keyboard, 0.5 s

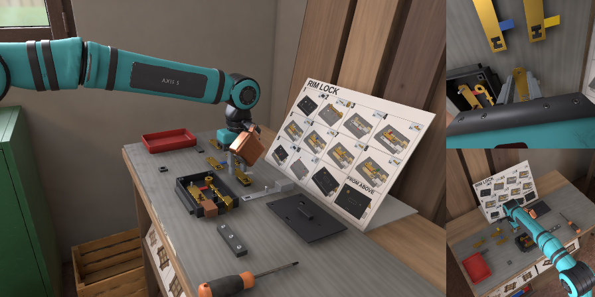R 42 426 811, 0 100 0, 90 1 43, 26. Camera 478, 0 41 91, 100 0 0

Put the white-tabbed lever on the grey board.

> d2 f4 w2 x6
